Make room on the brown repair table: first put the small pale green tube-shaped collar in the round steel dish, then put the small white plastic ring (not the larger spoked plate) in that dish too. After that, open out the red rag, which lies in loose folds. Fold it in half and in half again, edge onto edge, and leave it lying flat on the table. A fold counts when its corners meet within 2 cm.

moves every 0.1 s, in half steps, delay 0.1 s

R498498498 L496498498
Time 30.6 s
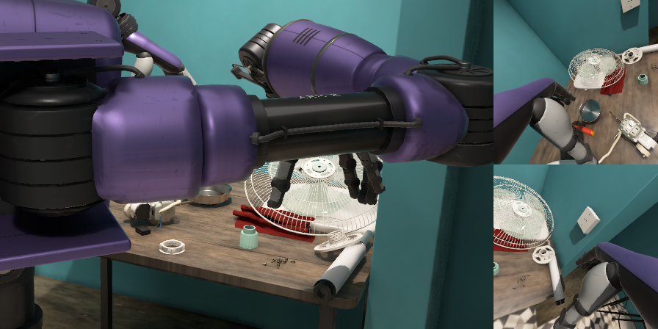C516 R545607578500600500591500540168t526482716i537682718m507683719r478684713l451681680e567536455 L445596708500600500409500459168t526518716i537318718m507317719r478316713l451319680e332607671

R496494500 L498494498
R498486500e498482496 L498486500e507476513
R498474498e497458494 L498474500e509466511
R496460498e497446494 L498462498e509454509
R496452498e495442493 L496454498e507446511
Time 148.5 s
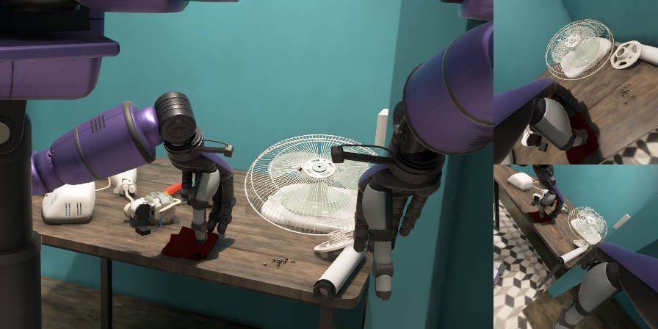C516 R567624530500600500502500600168t526481716i537682718m507683719r478684713l451681680e570491390 L487651630499600498461497408056t526459717i542377719m511377719r483430616l462431604e356615591

L498514498
L498508500
hold
L496498500500498500500
L494498497500494500500
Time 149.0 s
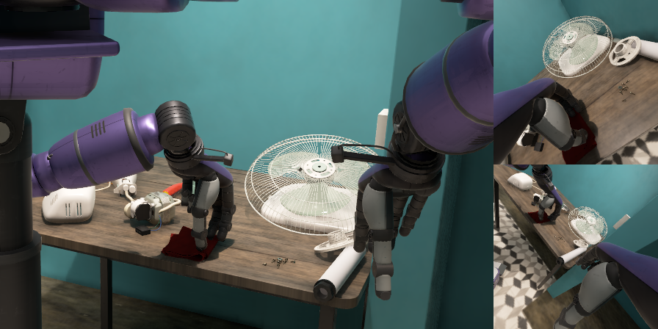C516 R567624530500600500502500600168t526481716i537682718m507683719r478684713l451681680e570491390 L487655630499600497461497408056t526459717i542377719m511377719r483430616l462431604e354615590

L494498497500490500500
L494500497500490500500e528504505
L494498499502490500500e526502521
L494500499502492500500e528502525
L494500497500492500500e528502521
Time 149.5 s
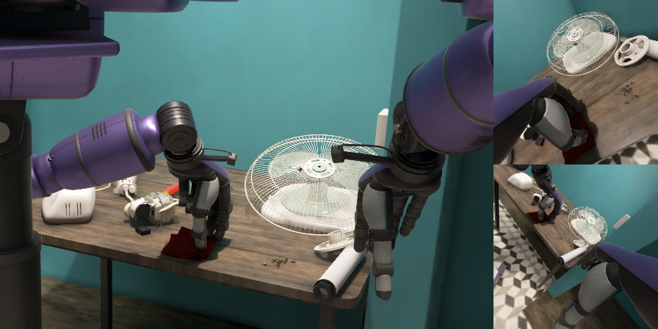C516 R567624530500600500502500600168t526481716i537682718m507683719r478684713l451681680e570491390 L486654630500600498469498405056t526459717i542377719m511377719r483430616l462431604e355615590

L494500499498494502500e531502515
L496498500498496502500
hold
hold
hold
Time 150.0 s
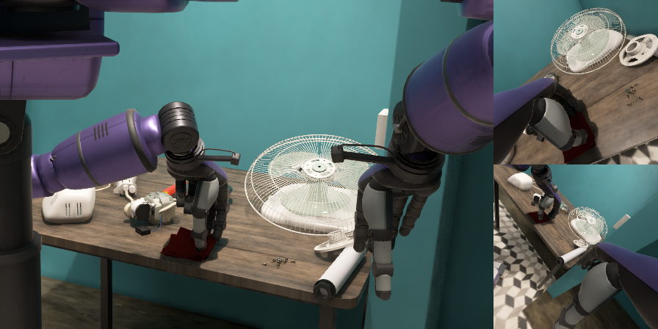C516 R567624530500600500502500600168t526481716i537682718m507683719r478684713l451681680e570491390 L485654629500600498474498404056t526459717i542377719m511377719r483430616l462431604e356615591

L498500500
L498502500
L496504498502500498500
L496504498502498498500
L496504498502494500500
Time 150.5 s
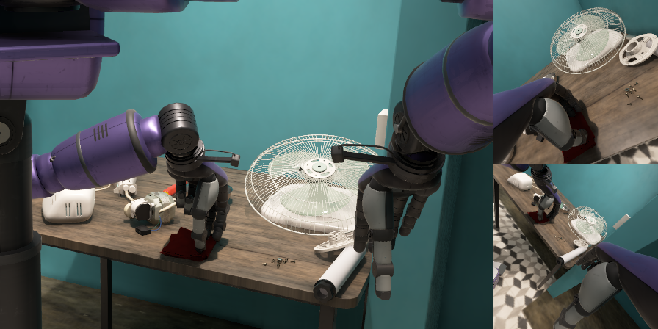C516 R567624530500600500502500600168t526481716i537682718m507683719r478684713l451681680e570491390 L485655629500600498474498404056t526459717i542377719m511377719r483430616l462431604e356615591

L496502498500492500500
L496500496500492500500
L496498498502492500500
L496498498502494500500
L496500498500494500500
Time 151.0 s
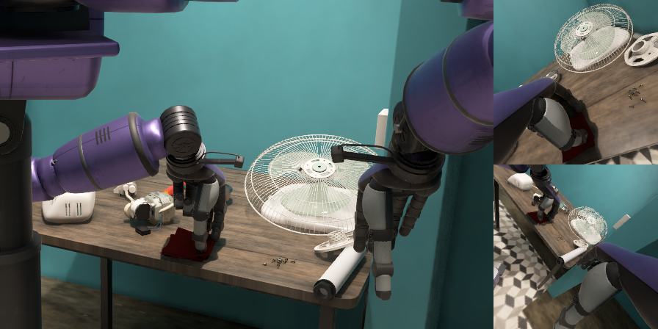C516 R567624530500600500502500600168t526481716i537682718m507683719r478684713l451681680e570491390 L484655629500600499481499402056t526459717i542377719m511377719r483430616l462431604e357616588

L496500500500494500500
hold
hold
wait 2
L498494498
L498486498
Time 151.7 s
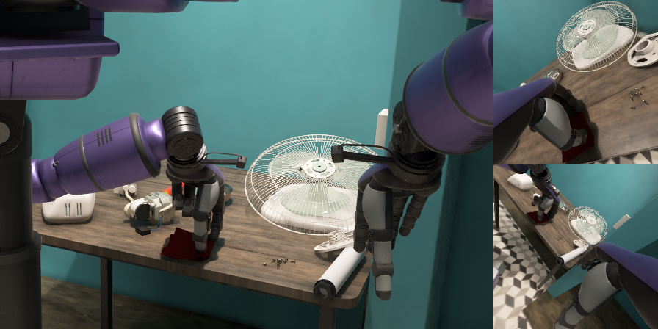C516 R567624530500600500502500600168t526481716i537682718m507683719r478684713l451681680e570491390 L484656629500600499484499401056t526459717i542377719m511377719r483430616l462431604e358616586

L498476500
L498466500t500505500i500495500m500495500
L500456496t500514500i500487500m500486500e549502515
L505444490t500517500i500484500m500483500e559504516
L508430485e571504511
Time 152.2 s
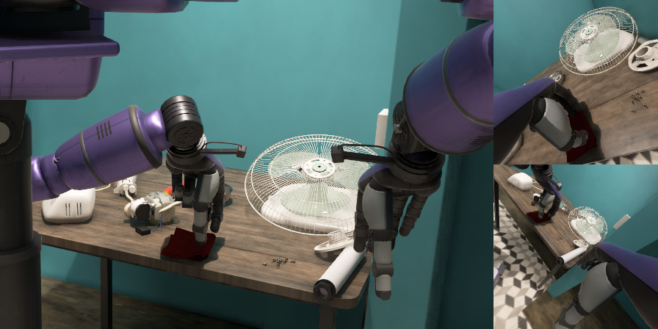C516 R567624530500600500502500600168t526481716i537682718m507683719r478684713l451681680e570491390 L484648629501600499484499401066t526464717i542372719m511372719r483430616l462431604e361617587

L510420481498500502500e583502510
L512422481
L512430481e591504477
L512432481e596506425
L510430479e603502393
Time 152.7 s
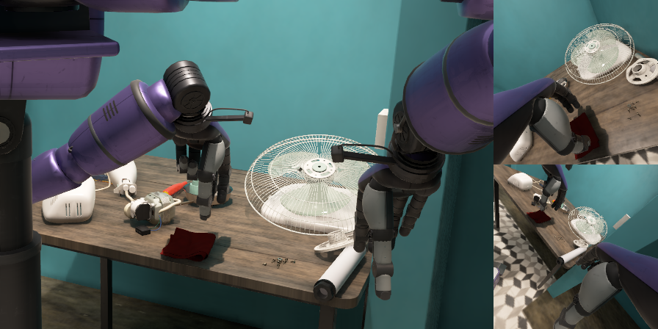C516 R567624530500600500502500600168t526481716i537682718m507683719r478684713l451681680e570491390 L487629624501600499484499401090t526477717i542360719m511360719r483430616l462431604e375618586

L510432479e600494399
L508448483e581490428
L503466490e558490457
Le536494483
L498496498
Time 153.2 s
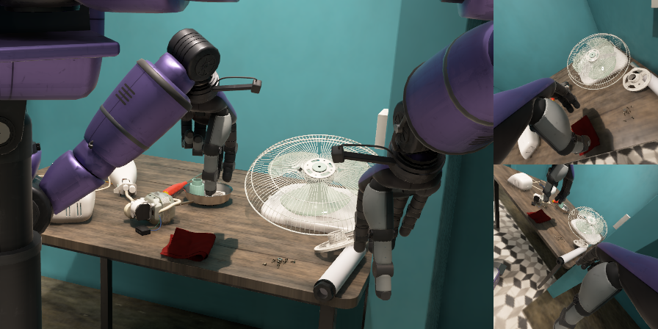C516 R567624530500600500502500600168t526481716i537682718m507683719r478684713l451681680e570491390 L490613620500600498484498401091t526477717i542360719m511360719r483430616l462431604e392617563

hold
hold
L490512503e502500518
L479526510498500500500e483504534
L466546519496500500500e455506554
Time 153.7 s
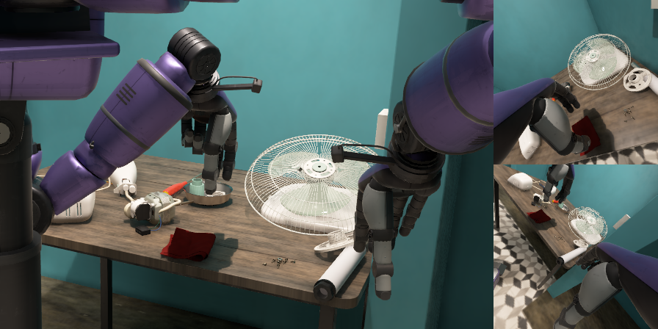C516 R567624530500600500502500600168t526481716i537682718m507683719r478684713l451681680e570491390 L489614620500600499484499401091t526477717i542360719m511360719r483430616l462431604e392617564

L453562528494500499500e438504542
L445572531494500501500e430502515
L443576531494498501500e432500499
L443576531494498499500e432496497
L445576529496498500500e436496498
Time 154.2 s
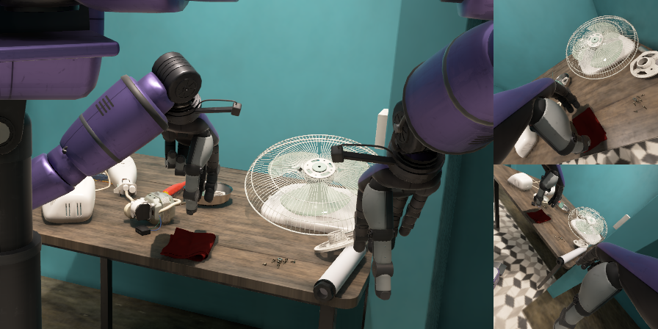C516 R567624530500600500502500600168t526481716i537682718m507683719r478684713l451681680e570491390 L478631627498600493484493402091t526477717i542360719m511360719r483430616l462431604e371618570

L455570524498498500500
L468564515e458494520
L483552506e465494549
L492542503e478496560
L496530500e495498552
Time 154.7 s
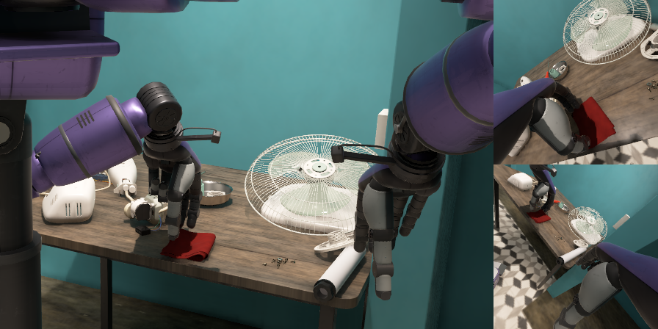C516 R567624530500600500502500600168t526481716i537682718m507683719r478684713l451681680e570491390 L468650632498599489484489402091t526477717i542360719m511360719r483430616l462431604e352616572

L498522500e504498541
L498514500e510498537
L498510500e513500535
Le518502524
hold
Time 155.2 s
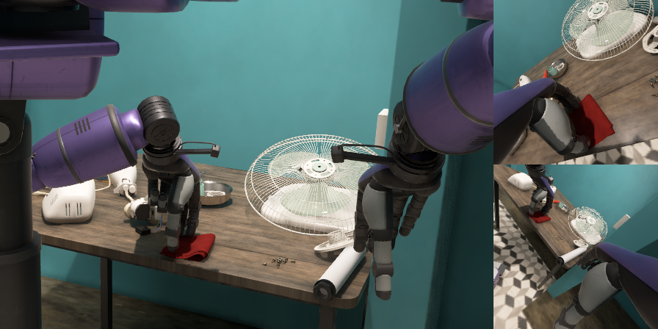C516 R567624530500600500502500600168t526481716i537682718m507683719r478684713l451681680e570491390 L468656632498600490485490402091t526477717i542360719m511360719r483430616l462431604e346614582

hold
hold
Lm500500501
hold
L498496498
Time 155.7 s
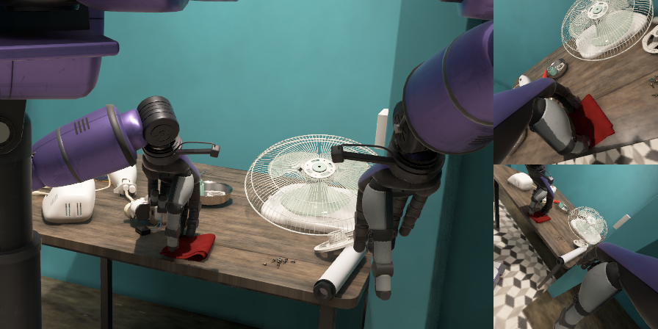C516 R567624530500600500502500600168t526481716i537682718m507683719r478684713l451681680e570491390 L468656632498600490484490402090t526477717i542360719m511360719r483430616l462431604e346614582

L498490500e523504528
L498480500e526502539
L498468500
L500458496
L507448493
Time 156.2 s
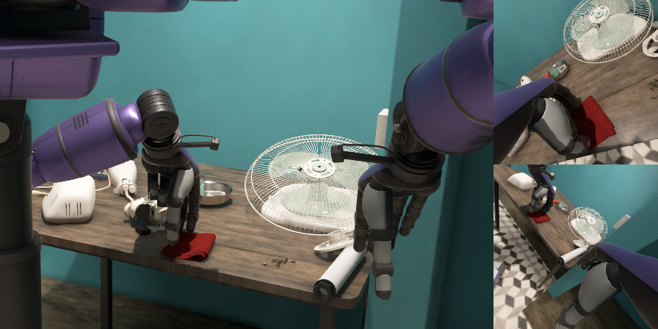C516 R567624530500600500502500600168t526481716i537682718m507683719r478684713l451681680e570491390 L468650632499600490485490402091t526477717i542360719m511360720r483430616l462431604e346614586

L513438487
L520430480e588512523
L524432478
L522440480e600514486
L520448482e605516430
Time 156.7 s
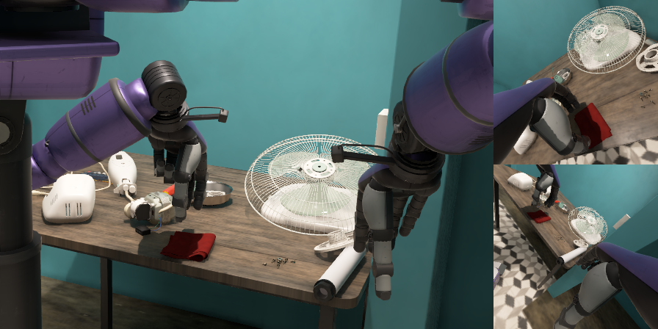C516 R567624530500600500502500600168t526481716i537682718m507683719r478684713l451681680e570491390 L473633628499600491485491402091t526477717i542360719m511360720r483430616l462431604e358616589

L520448480e613512396
L522444478e617504391
L520444478e616496401
L516454481e598490425
L512466485e575488451
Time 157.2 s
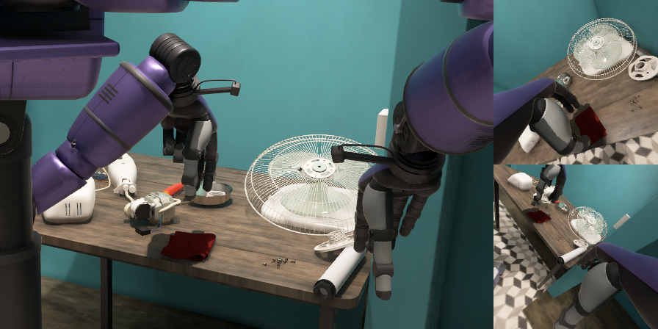C516 R567624530500600500502500600168t526481716i537682718m507683719r478684713l451681680e570491390 L479619623499599489484489402091t526477717i542360719m511360720r483430616l462431604e382618563

L507480493e550490477
L502492496
hold
hold
hold
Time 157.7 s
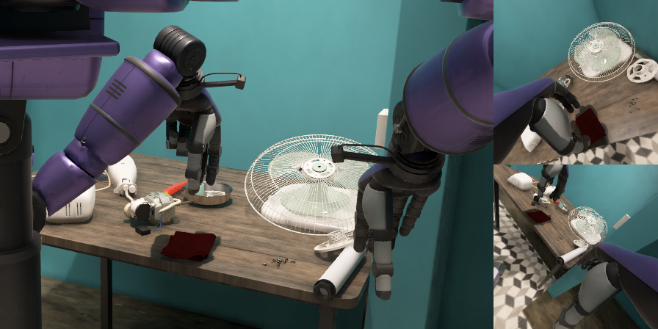C516 R567624530500600500502500600168t526481716i537682718m507683719r478684713l451681680e570491390 L480616622498599490485490402091t526477717i542360719m511360720r483430616l462431604e390616555

hold
hold
L500498498
hold
hold
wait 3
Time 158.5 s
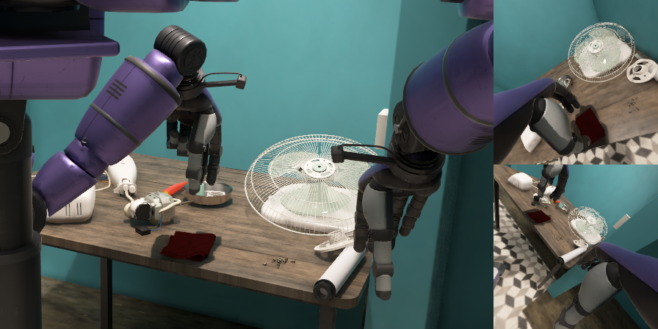C516 R567624530500600500502500600168t526481716i537682718m507683719r478684713l451681680e570491390 L480616621498599490485490402091t526477717i542360719m511360720r483430616l462431604e390616555

L498498500
hold
hold
hold
hold
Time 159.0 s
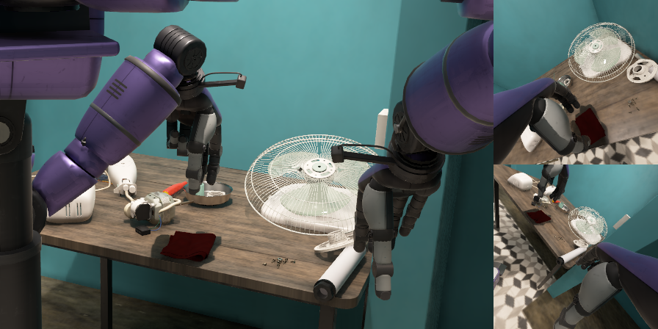C516 R567624530500600500502500600168t526481716i537682718m507683719r478684713l451681680e570491390 L480616622498599490484490402091t526477717i542360719m511360720r483430616l462431604e390616556

done
